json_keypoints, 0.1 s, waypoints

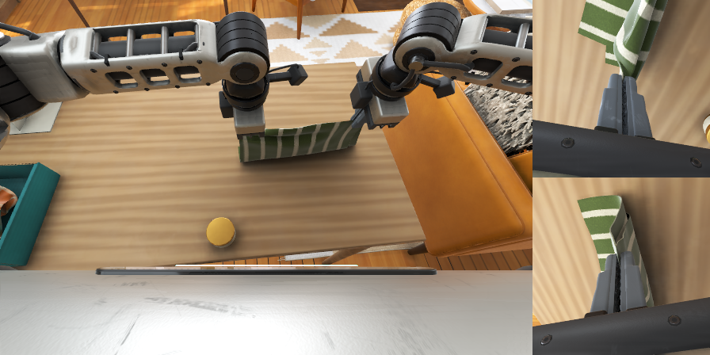R 435 -194 136, 22 3 -98, -97 -11 -22, 2. L 413 34 136, 22 3 -98, -97 -11 -22, 2. Base. Head 0 63. Camera 103 0 521, 45 0 -89, 0 -100 0
{"right": {"points": [408.2, -197.3, 253.0, 445.5, -193.0, 138.5, 423.8, -195.4, 133.5]}, "left": {"points": [386.9, 31.0, 253.5, 402.3, 33.1, 134.0, 423.5, 35.6, 138.8]}, "base": [0.0, 0.0, 0.000], "head": [0.000, 1.100]}

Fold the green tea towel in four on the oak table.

{"right": {"points": [403.8, -197.8, 246.9, 435.2, -194.1, 130.7, 415.3, -196.3, 127.0]}, "left": {"points": [382.1, 30.5, 246.7, 393.3, 32.2, 126.8, 412.9, 34.4, 130.3]}, "base": [0.0, -0.1, 0.000], "head": [0.002, 1.099]}
